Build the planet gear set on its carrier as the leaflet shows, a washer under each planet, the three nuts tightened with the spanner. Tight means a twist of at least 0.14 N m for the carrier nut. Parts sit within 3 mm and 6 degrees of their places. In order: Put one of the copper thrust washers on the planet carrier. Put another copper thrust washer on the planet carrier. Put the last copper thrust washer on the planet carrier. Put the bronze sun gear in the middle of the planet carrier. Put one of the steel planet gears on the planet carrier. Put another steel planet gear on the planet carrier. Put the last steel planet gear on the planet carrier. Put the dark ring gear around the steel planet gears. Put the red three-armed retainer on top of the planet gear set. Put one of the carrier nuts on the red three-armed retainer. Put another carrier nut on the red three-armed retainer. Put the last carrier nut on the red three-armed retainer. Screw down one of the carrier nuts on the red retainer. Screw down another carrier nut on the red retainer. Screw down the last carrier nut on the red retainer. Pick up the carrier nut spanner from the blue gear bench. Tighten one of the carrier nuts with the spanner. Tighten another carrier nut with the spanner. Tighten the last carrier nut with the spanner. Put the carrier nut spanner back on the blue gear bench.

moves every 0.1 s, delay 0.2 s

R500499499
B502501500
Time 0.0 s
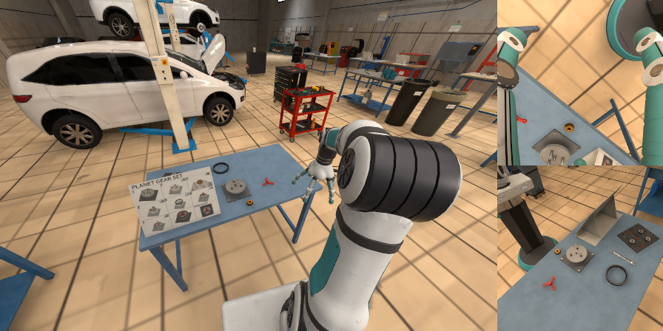C539 R573638379500600500403500477158t500410647i585472647m553573647r447573647l415472647e545537289

B506504501
B512509503
B518513504
B525517505
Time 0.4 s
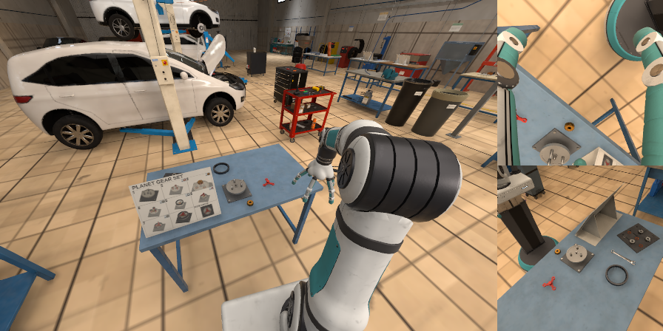C539 R572638379500600500403500477158t500410647i585472647m553573647r447573647l415472647e545537289

B530521506
B535525507
R499500500 B539528508
B543530509
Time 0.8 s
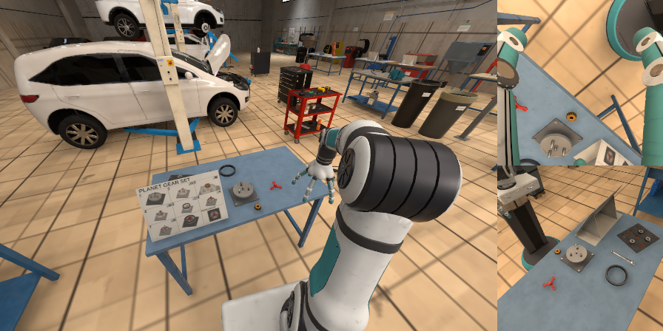C539 R573638379500600500403500477158t500410647i585472647m553573647r447573647l415472647e546537288

B546532510
B549535511
B551537511
B553537511
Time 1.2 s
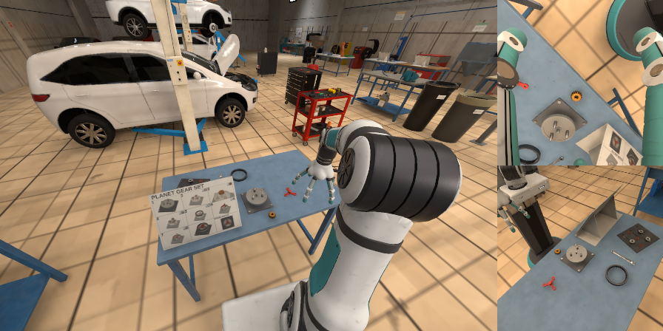C539 R573638379500600500403500477158t500410647i585472647m553573647r447573647l415472647e547537287

B554538511
B554538511
B553538511
B551536511
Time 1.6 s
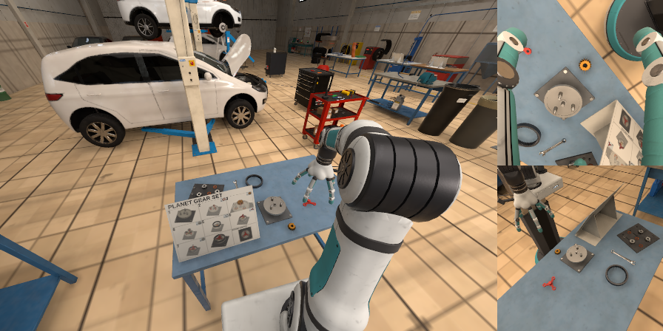C539 R573638379500600500403500477158t500410647i585472647m553573647r447573647l415472647e545537289

B549535511
B547533510
B544531509
B540528508
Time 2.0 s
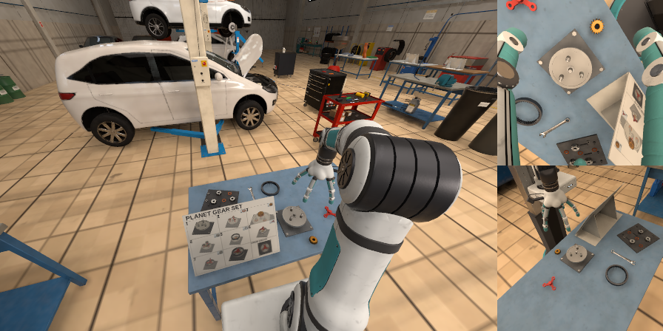C539 R573638379500600500403500477158t500410647i585472647m553573647r447573647l415472647e545537289

B535524507
B530521506
B524517505
B518513504
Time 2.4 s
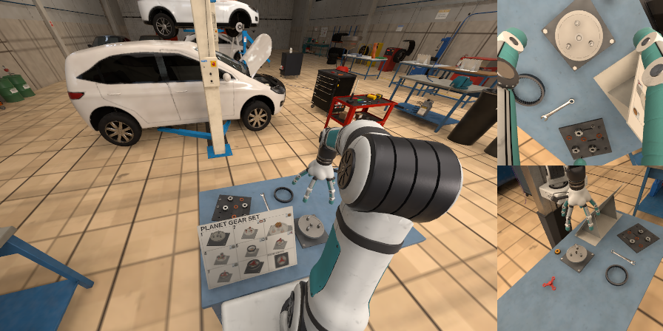C539 R573638379500600500403500477158t500410647i585472647m553573647r447573647l415472647e547537287

B513509503
B507505502
hold
hold
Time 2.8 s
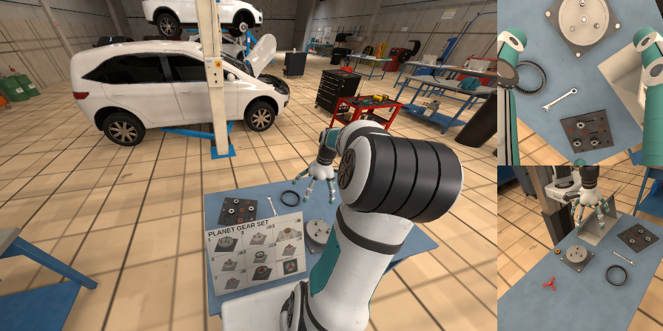C539 R573638379500600500403500477158t500410647i585472647m553573647r447573647l415472647e545537288

hold
hold
hold
hold
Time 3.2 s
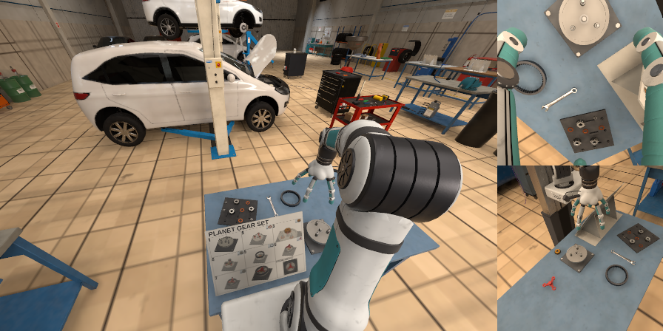C539 R573638379500600500403500477158t500410647i585472647m553573647r447573647l415472647e545537289

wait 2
Ri505499498l495499498
Ri513496493l487496493
Ri519494489l481494489
Ri517494489l483494489
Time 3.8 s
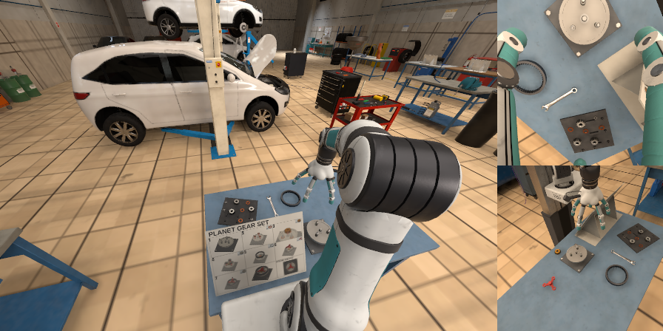C539 R573638379500600500403500477158t500410647i588472646m553573647r447573647l412472646e545537289

Ri512496491l488496491
Ri509497492l491497492
Ri507498494l493498494
Ri504499497l496499497
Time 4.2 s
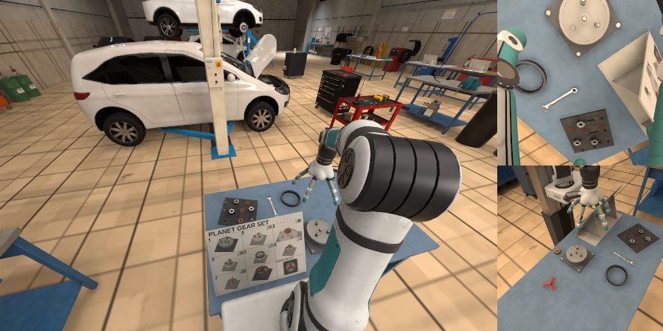C539 R573638379500600500403500477158t500410647i607465634m553573647r447573647l393465634e545537289

R499499500
R492495504
R484493509t500502500m499499500r501499500
R479499512t500504501m498497501r502497501
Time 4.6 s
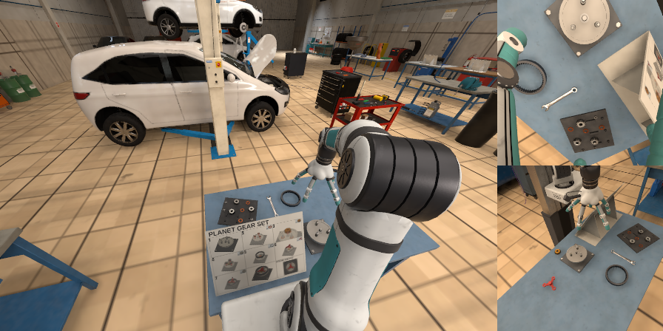C539 R572638380500600500403500477158t500410647i613464629m553573647r447573647l387464629e545537289

R478507512t500501500m499499500r501499500
R481513510t500503500m498497500r502497500
R484515509t500505499m497496499r503496499
R483518509500501500500t500507500
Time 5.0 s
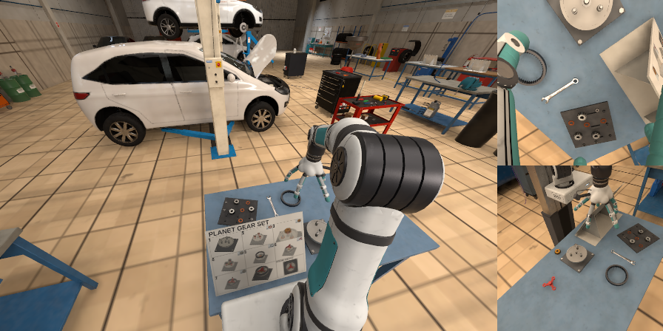C539 R563639385501600500403501477158t500413647i613464629m551571647r449571647l387464629e544538292

R482520511t500504500m498497500r503497500
R480522511t500505500m497496500r503496500
R480523511501501501500t500507500m496495500r504495500
R480524511t500508500m495493500r505493500
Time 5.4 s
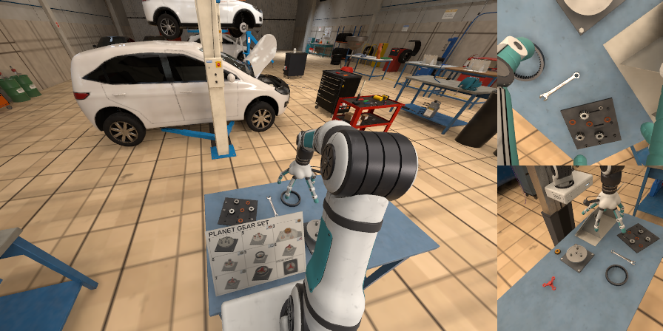C539 R555647390501600499402501478146t500420647i613464629m548566647r452566647l387464629e543540298

R479524511t500507500m494492500r505492500
R479523512t500506500m494491500r506491500
R479523511500501500500t500506500m494491500r506491500
R478523511t500506500m494491500r507491500
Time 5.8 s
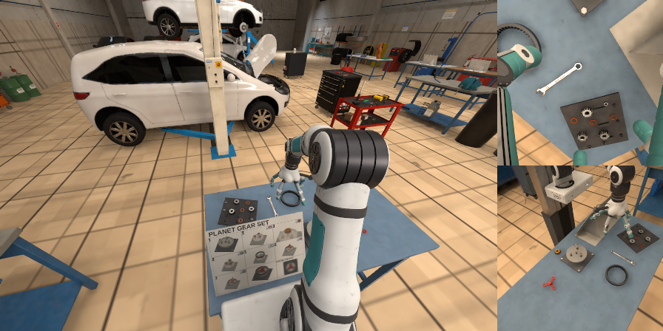C539 R545659396500600500402500479122t500430647i613464629m540556647r459556647l387464629e540545309

R478523511t500506500m497496500r503496500
R478524511t500507500m497496500r503496500
R479524511501501500500t500508500m496495500r504495500
R479524510t500508500m494493500r506493500
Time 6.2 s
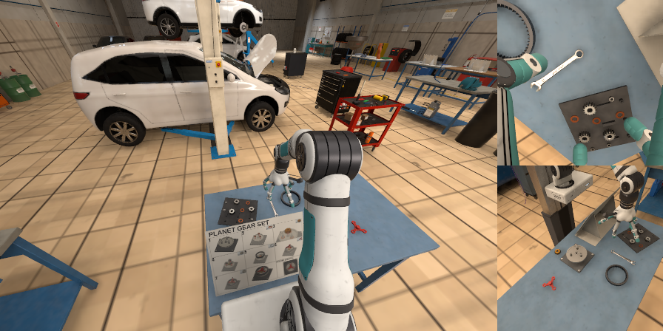C539 R536669401501600499402500480106t500437647i613464629m536549647r465549647l387464629e538549315

R479524510t500508500m494492500r506491500
R479524511t500509500m493491500r506491500
R478523512500501501500t500510499m493491495r507491495
R479523513t500510496m493490491r507491491
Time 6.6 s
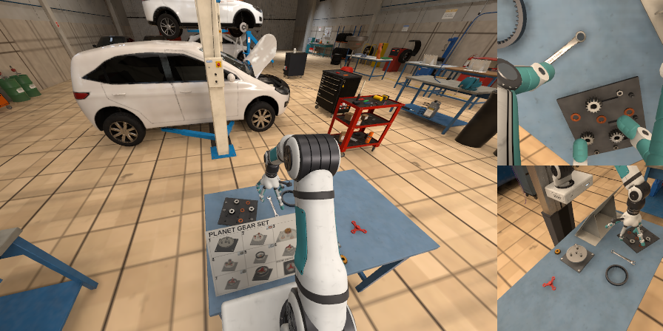C539 R526680406501600500402501480086t500447647i613464629m529541647r471540647l387464629e534555323

R479524513t500510492m494492490r506492490
R480524511501501500500t500510489m497496494r503496494
R481523510t500510490m497496494r503496494
R483520509t500510494m497496496r503496496
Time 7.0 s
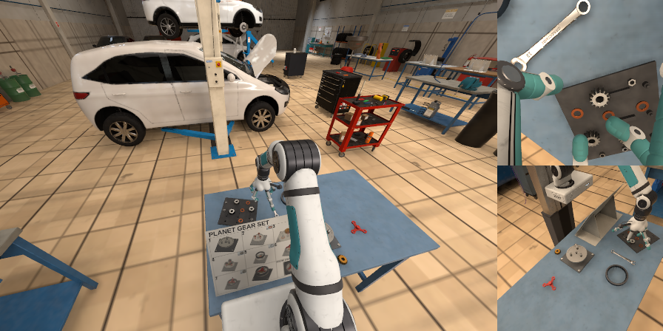C539 R516692412501600499402500482055t500463639i613464629m520528636r480528636l387464629e528566333

R484519509t500508497m497495497r503495497
R484519509t500506499
R483520510t500504500m497496500r503496500
R481521510m497496500r503496500
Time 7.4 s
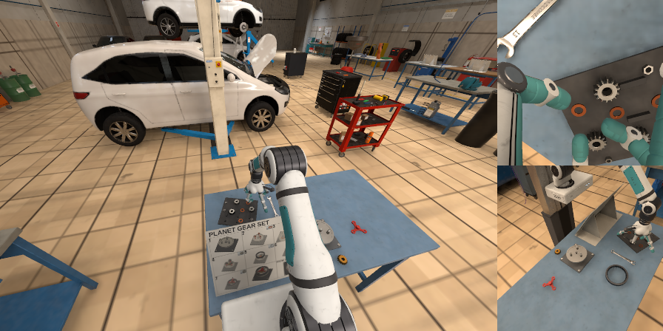C539 R509700416501600500402501482042t500473632i613464629m517524633r483524633l387464629e525572338

R481521509t500494501m499499499r501499499
R486516507501501501500t500503497i496501504m495493497r505493497l504501504
R492510504t500501499i500499500m500499500r500499500l500499500
R497504501t500507498i498500501m498497499r502498499l502500501
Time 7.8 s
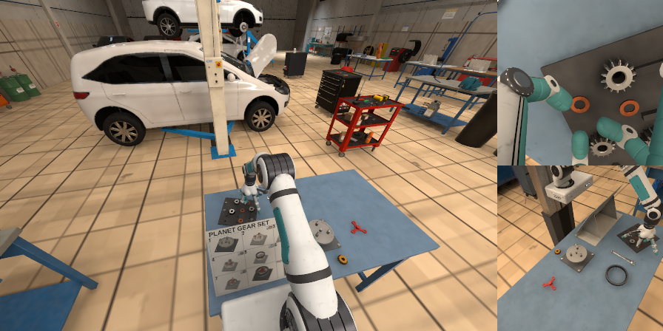C539 R500711421500600500401500483034t500473632i612464630m514520631r486520631l388464630e519584343

R500500500500500500500t500509496i497501502m497496497r503496497l503501502
Rt500499501i502500498m501501501r499501501l498500498
hold
hold
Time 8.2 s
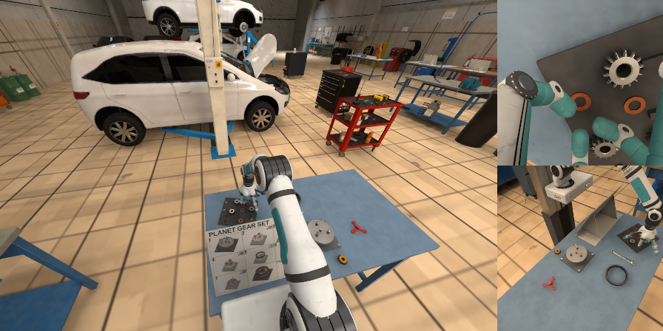C539 R499712422500600500401500483023t500481629i610464632m512516630r488516630l390464632e519585344

hold
R502498498
hold
hold
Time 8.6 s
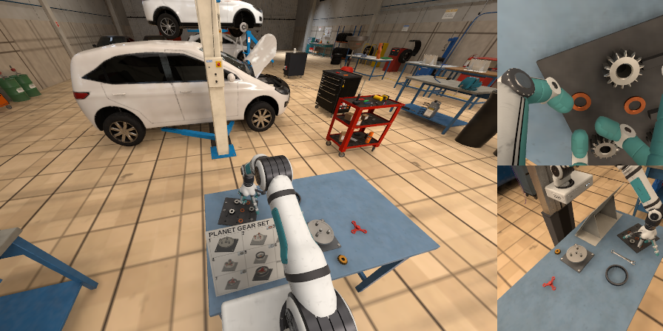C539 R499712421500600500401500483032t500476632i613464629m514519632r486519632l387464629e519585344

hold
R500506500500504500500
R499512500500507500500
R499513500500506500500
R499509500501504500500
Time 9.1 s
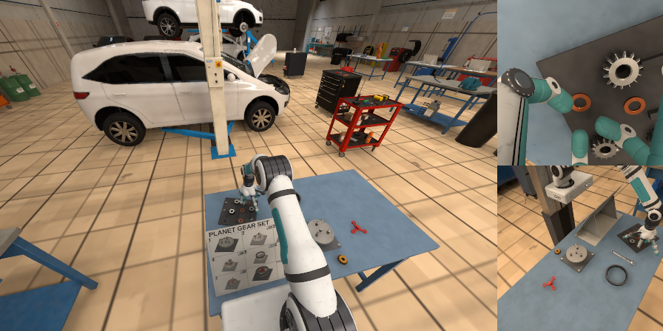C539 R499713421500600500401500486032t500476632i613464629m514519632r486519632l387464629e519586344

R500508498
R501506498
R501503499
hold
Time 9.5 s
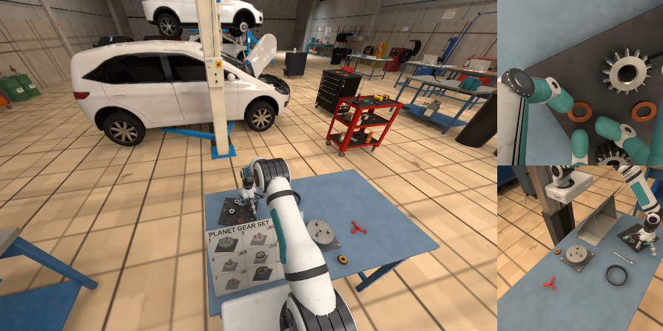C539 R498718421501600500400501492032t500476632i613464629m514519632r486519632l387464629e518589346

hold
Rt500503500m498498500r502498500
Rt500505500m497497500r503497500
Rm497497500r503497500
Rt500504500m497496500r503496500
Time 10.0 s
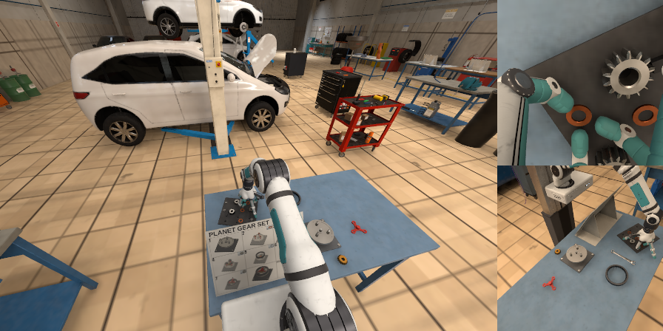C539 R498719421501600500400501492031t500476632i613464629m514519632r486519632l387464629e518590346

Rt500504500m497496500r503496500
Rt500504500m497496500r503496500
Rt500500499m500499500r500499500
Rt500502498i497501503m499498498r501498498l503501503
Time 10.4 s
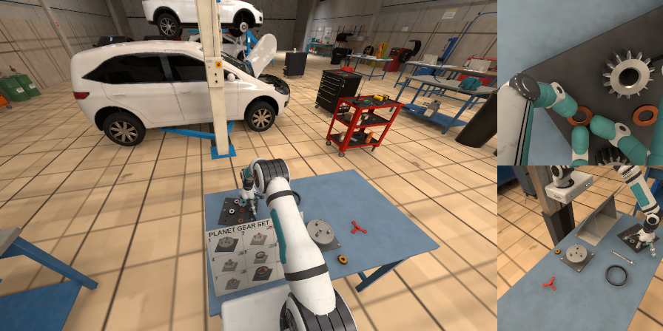C539 R498719421501600500400501492020t500482632i613464629m510515633r489515633l387464629e518590346

R501497499i495502505l505502505
R501492499t500504498i494502505m498498498r502498498l506502505
R501488500i494502505l506502505
R501488500i494502504l506502504
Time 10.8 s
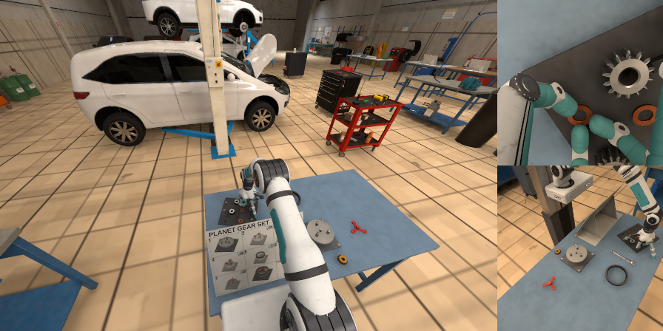C539 R498718421501600500400501492020t500482633i610465632m510514633r489514633l390465632e518589345

R502491499t500503498i494502505m498497498l506502505
Ri494502504l506502504
hold
R501499500i499500501l501500501
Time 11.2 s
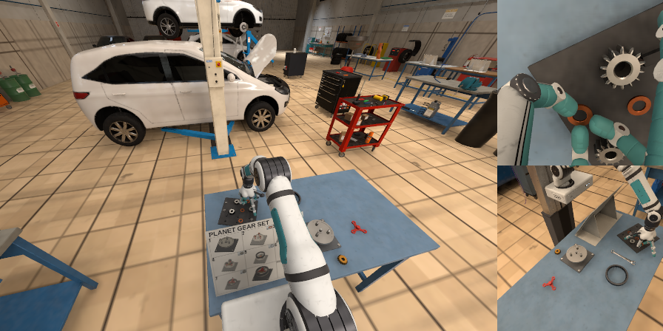C539 R498714421501600500400501492020t500482633i603467637m510514633r489514633l397467637e518587345

Ri498500501l502500501
R504495498i499500500l501500500
R510488496i501500499l499500499
R521482490i499500500l501500500
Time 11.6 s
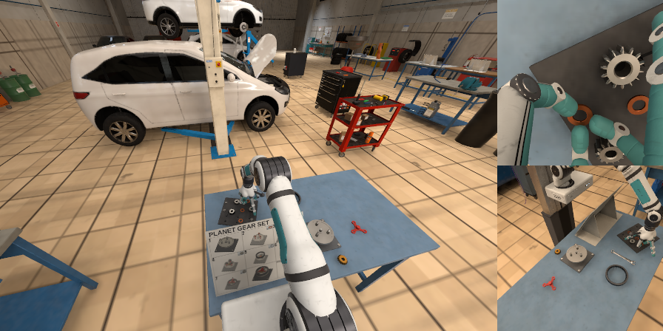C539 R499714421501600500400501492020t500482633i599468640m510514633r489514633l401468640e518586344

R535482482
R545484477
R550486475
R553489474499500500500
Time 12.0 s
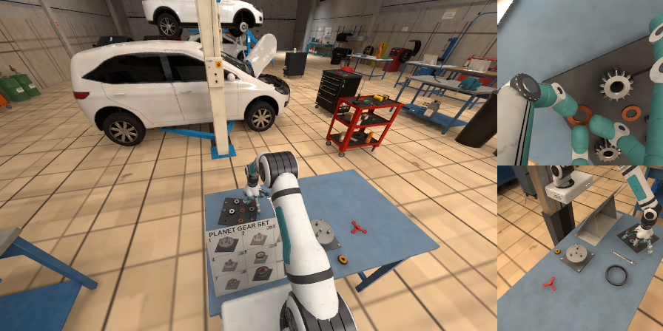C539 R507708417500600501400501492020t500482633i598468640m510514633r489514633l402468640e523578341

R555493473
R555497473
R554498474
R553499474
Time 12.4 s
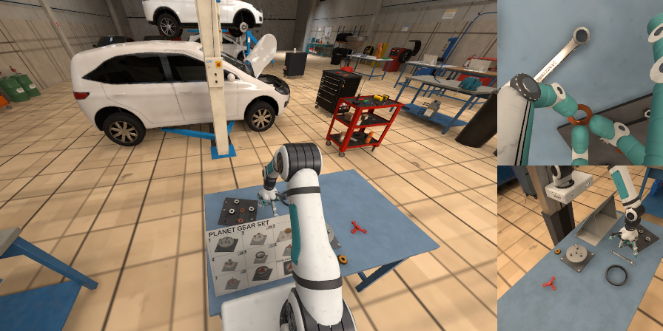C539 R530704406500600500400500492020t500482633i597468641m510514633r489514633l403468641e534567335

R553499472
R553497471
R552494472500502499500
R549491474500510499500
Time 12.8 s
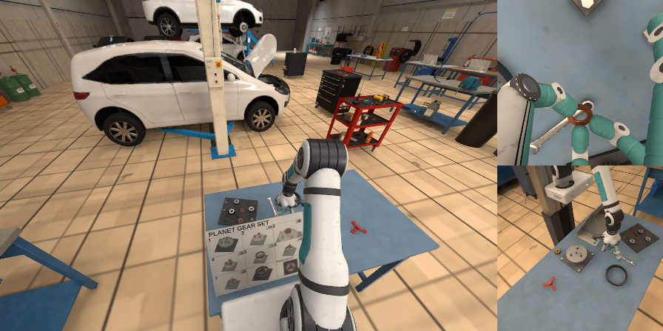C539 R556703393500600500400500492020t500482633i597468641m510514633r489514633l403468641e549561329

R547489475500522500500
R544487477499529500500
R539486479499531499500
R533488483500527499500
